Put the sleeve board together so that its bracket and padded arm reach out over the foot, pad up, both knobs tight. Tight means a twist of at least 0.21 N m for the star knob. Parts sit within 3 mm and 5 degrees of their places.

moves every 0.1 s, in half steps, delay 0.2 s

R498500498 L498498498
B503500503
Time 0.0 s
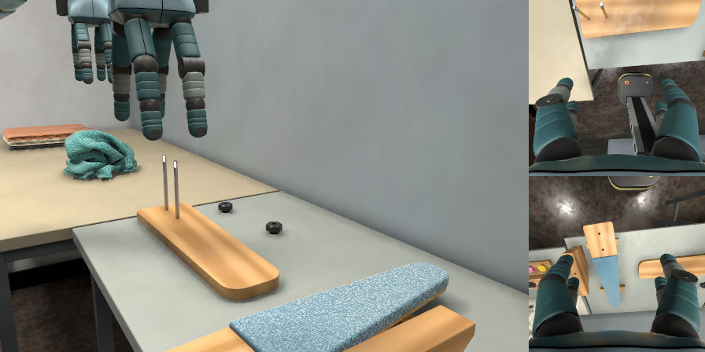C515 R475513349500600500454500589112t519434631i519566631m481566631r481434631e457486279 L429506434500600500546500411112t519566631i519434631m481434631r481566631e361483445

B510500511
B519500521
B529501531
B537502540
B543502547
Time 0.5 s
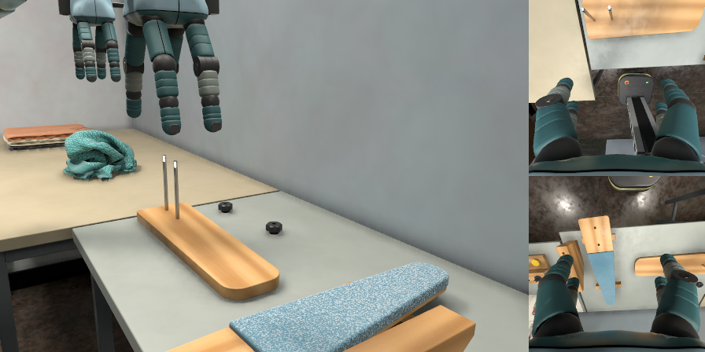C515 R478513356500600500450500586112t519434631i519566631m481566631r481434631e462486285 L429505440500600500550500414112t519566631i519434631m481434631r481566631e361483448

B548502552
B551502555
B552503556
B550503555
B547502551
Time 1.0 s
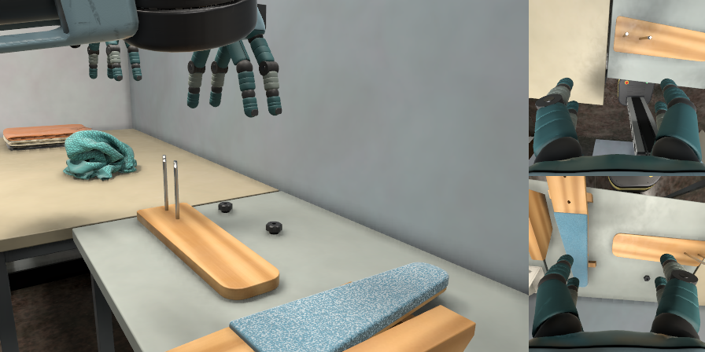C515 R491513394500600500435500576112t519434631i519566631m481566631r481434631e486486318 L427506467500600500565500424112t519566631i519434631m481434631r481566631e358483461

B542502546
B535501538
B527501529
B517500519
B508500509
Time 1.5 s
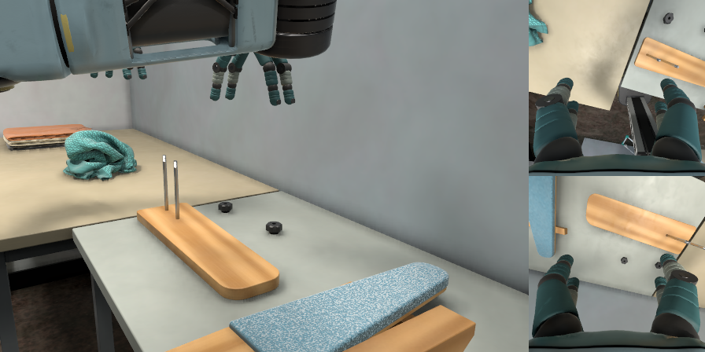C515 R495513430500600500423500563112t519434631i519566631m481566631r481434631e505486356 L420506491500600500577500436112t519566631i519434631m481434631r481566631e353483474

hold
hold
L500500498
hold
hold
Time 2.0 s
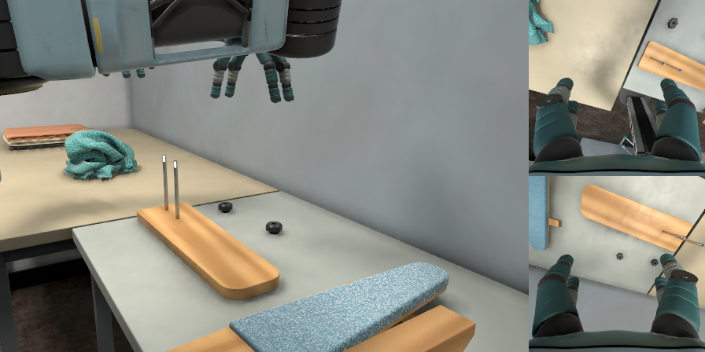C515 R495513434500600500421500562112t519434631i519566631m481566631r481434631e508486364 L418506493500600500579500438112t519566631i519434631m481434631r481566631e351483476

hold
hold
R501502482500486500500e505496486
R503506470500472500500e511490471
R504510462500460500500e514486459
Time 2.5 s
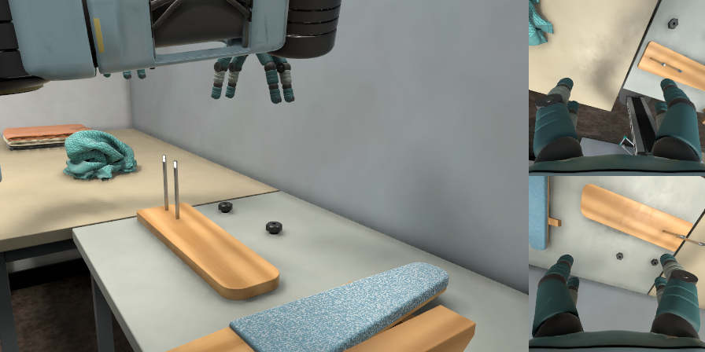C515 R495513435500600500421500561112t519434631i519566631m481566631r481434631e507486364 L419506494500600500579500438112t519566631i519434631m481434631r481566631e352483476

R504510458500456500500e514484455
R502512456500456500500e512484455
R502510456500456500500
R502512458500456500500e510494458
R504512458500456500500
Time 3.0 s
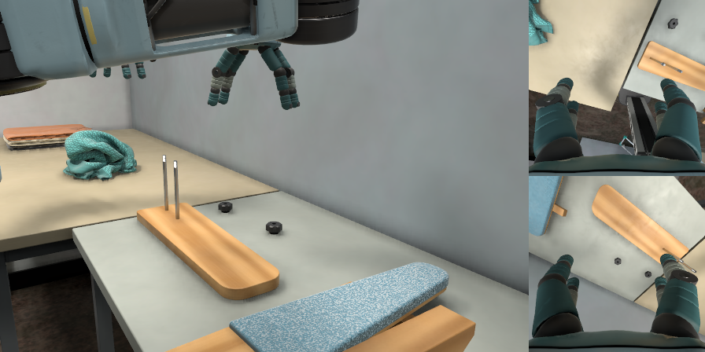C515 R496515427501600500407500536112t519434631i519566631m481566631r481434631e510483356 L419506494500600500579500438112t519566631i519434631m481434631r481566631e352483476

R504512456498456500500
R502510456498456500500
R502510456498456502500
R502512458500456502500
R502512460500456500500
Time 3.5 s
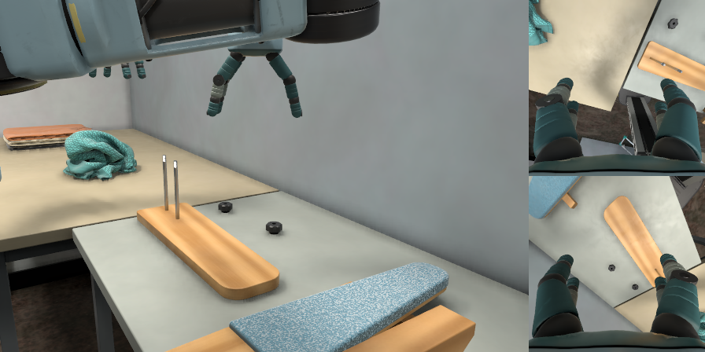C515 R497518418501600500400501504112t519434631i519566631m481566631r481434631e513483347 L419506494500600500579500438112t519566631i519434631m481434631r481566631e352483476

R502512460500456500500
R502510460500456500500
R502510462498458500500
R501506472498470500500
hold
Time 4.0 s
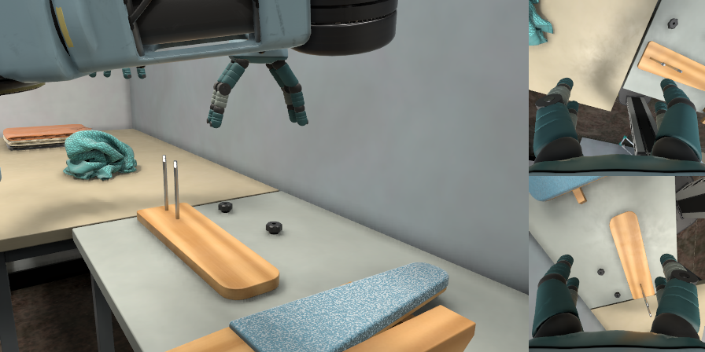C515 R498521410500600501404500472112t519434631i519566631m481566631r481434631e514486338 L419506494500600500579500438112t519566631i519434631m481434631r481566631e352483476

R498500494
hold
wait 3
R498498496
hold
hold
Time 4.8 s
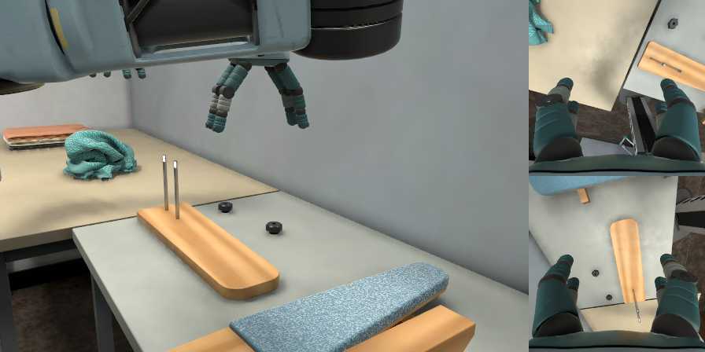C515 R498521407500600500407500463112t519434631i519566631m481566631r481434631e514487335 L419506494500600500579500438112t519566631i519434631m481434631r481566631e352483476

hold
R503502476502486500500t500501500i500499500m500499500r500501500
R510504452502472500500t500504501i500493502m500493502r500507502
R513506435500460500500t500502500i500498500m500498500r500502500
R516508429500456500500t500505501i500493502m500493502r500507502
R516510429500456500500t500500499i500501499m500501499r500499499
R515510433500456500500t500505501i500493502m500493502r500507502
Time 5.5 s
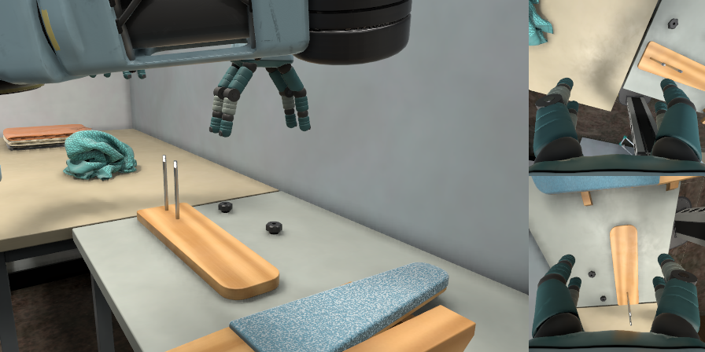C515 R500522401500600501413500452109t519437632i519562632m481562632r481438632e514488329 L419506494500600500579500438112t519566631i519434631m481434631r481566631e352483476

R515510431498458500500t500500499i500501499m500501499r500499499
R515510431498458500500t500505501i500494501m500494501r500506501
R518512429498458500500t500500499i500502498m500502498r500498498
R518512429500456500500t500505501i500494501m500494501r500506501
R518512427500456500500t500499499i500502498m500502498r500498498
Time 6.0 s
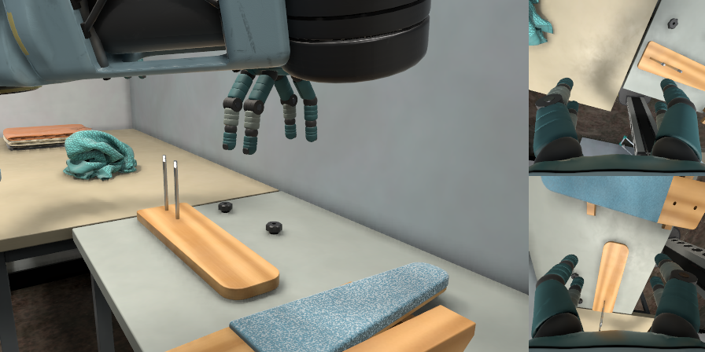C515 R503524387500600501432500426102t519441632i519559633m481559633r481441633e511490313 L419506494500600500579500438112t519566631i519434631m481434631r481566631e352483476

R516512429498456500500t500504501i500494501m500494501r500506501
R516512429498456498500t500499500i500501499m500501499r500499499
R516510429498456498500t500504501i500495501m500495501r500505501
R518510429500458500500t500498499i500503499m500503499r500497499
R516510427500458500500t500504500i500493501m500493501r500507501e451510444
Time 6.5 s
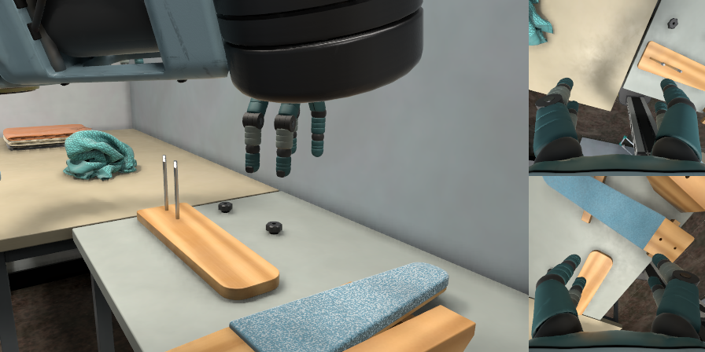C515 R508527372500600501459501409095t519444632i519555632m481555632r481445632e503492298 L419506494500600500579500438112t519566631i519434631m481434631r481566631e352483476

R516510427500456500500t500500499i500501499m500501499r500499499
R516510427498456500500t500506501i500491501m500491501r500509501
R516510429498456500500t500500499i500502499m500502499r500498499
R517512431498456500500t500505500i500493500m500493500r500507500e450510459
R517512431500456498500t500498499i500504499m500504499r500496499 Le500496500
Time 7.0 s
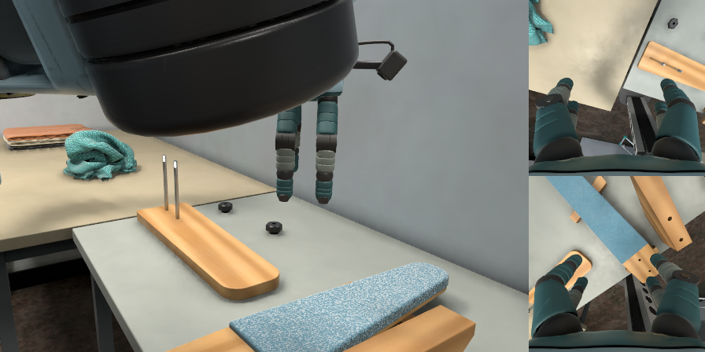C515 R512529357499600501490501401090t519446632i519552632m481552632r481448632e493494285 L419506494500600500579500438112t519566631i519434631m481434631r481566631e352484476

R518510429500458498500t500505500i500493500m500493500r500507500e448512465
R518508429500458498500t500499500i500502499m500502499r500498499 Le498492502
R515512431498458500500t500505500i500494500m500494500r500506500e449502471
R515524439498462500500t500499499i500502499m500502499r500498499 Le500494502
R513540445498466500500t500505500i500493500m500493500r500507500e459504480
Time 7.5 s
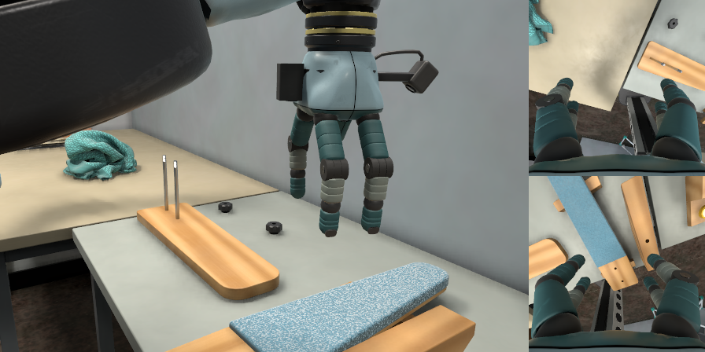C515 R516532342500600501521501402082t519450631i519548632m481548632r481452632e481495276 L419506494500600500579500438112t519566631i519434631m481434631r481566631e352484476

R513546449500470498500t500500499i500501500m500501500r500499500 Le498494500
R510552450500472498500t500507500i500492500m500492500r500508500e465514484
R510550452500472498500t500501500i500501499m500501499r500499499
R510550456500474500500t500506501i500492500m500492500r500508500
R506534468500482500500t500499500i500503499m500503499r500497499
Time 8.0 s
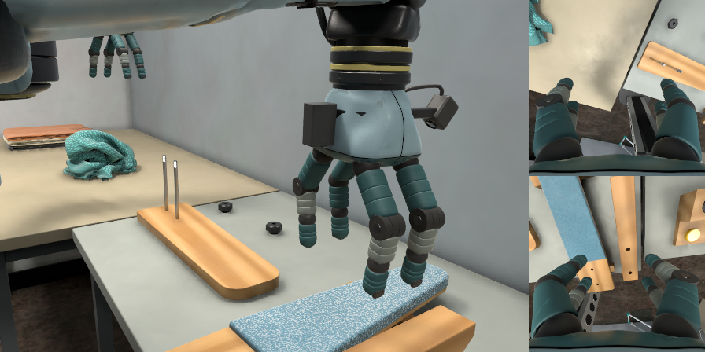C515 R520540330499600501545501411076t519454631i519545632m481545632r481455632e471494271 L419506494500600500579500438112t519566631i519434631m481434631r481566631e352484476

Rr500497500 L498500500
R498504494i500504500m500504500
Ri500502500m500502500r500498500
hold
hold
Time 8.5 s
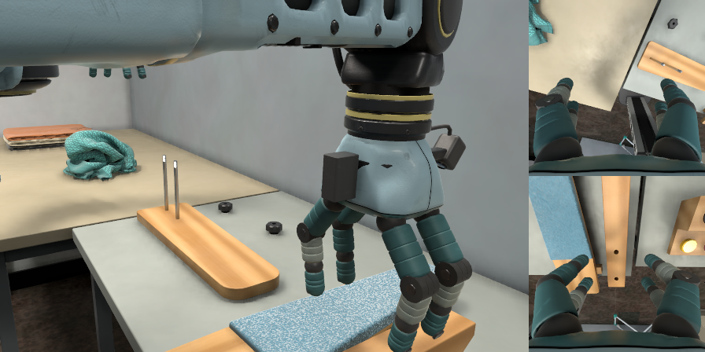C515 R521547324499600501556501417074t519455631i519545631m481545631r481455631e467494270 L419506494500600500579500438112t519566631i519434631m481434631r481566631e352483476

hold
hold
R498498502
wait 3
R498520500t500501500i500499500m500499500
R498540500498500498500t500505500i500492500m500492500r500507500
R498556500i500495500m500495500r500504500
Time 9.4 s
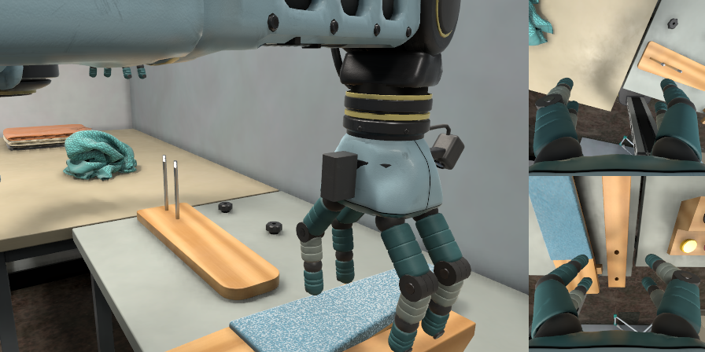C515 R521547324499600501556501417075t519455631i519546631m481546631r481454631e468494270 L419506494500600500579500438112t519566631i519434631m481434631r481566631e352483476

R498560500t500505500i500495500m500495500r500505500e506504502
R496562500i500497500m500497500r500503500
R496560498t500509500i500486499m500486499r500513499
R496552498t500503500i500495500m500495500r500504500
R496544500t500510499i500486498m500486498r500514498
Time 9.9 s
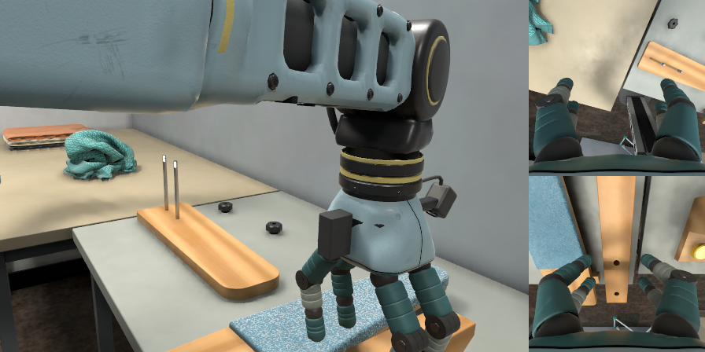C515 R521559325500600500556500417062t519461631i519539631m481539631r481460631e468494270 L419506494500600500579500438112t519566631i519434631m481434631r481566631e352484476

R498538500t500499500i500503500m500503500r500498500
R498532500
R500522500
hold
hold
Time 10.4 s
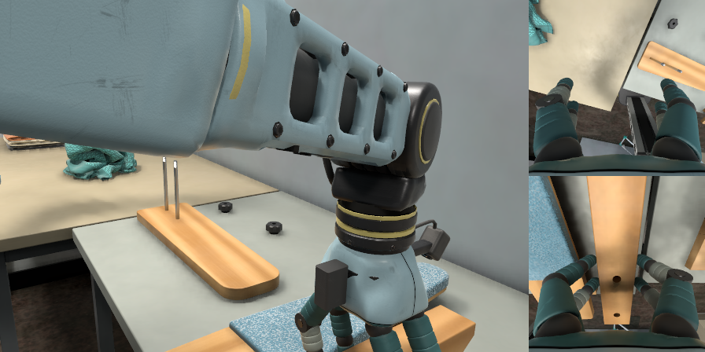C515 R521568325500600500556500417052t519465631i519533631m481533631r481466631e470494271 L419506494500600500579500438112t519566631i519434631m481434631r481566631e352484476

Rt500505500i500495500m500495500r500505500
hold
Rt500505500
Rt500505500i500495500m500495500r500505500
Rt500505500i500495500m500495500r500505500
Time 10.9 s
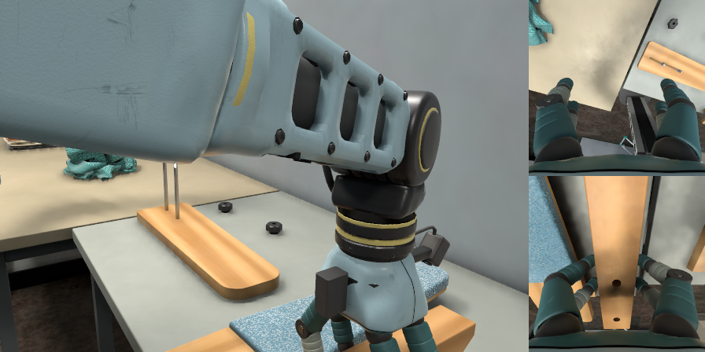C515 R521569325500600500556500417047t519469631i519531631m481531631r481468631e471494271 L419506494500600500579500438112t519566631i519434631m481434631r481566631e352484476

Rt500505500i500495500m500495500r500505500
Rt500505500i500495500m500495500r500505500
Rt500499500i500500501m500495500r500501500
Rt500509497i500486496m500486496r500514496
Rt500519493i500472489m500473489r500528489
Rt500527489i500462481m500463482r500538482
Rt500525490
Ri500464482
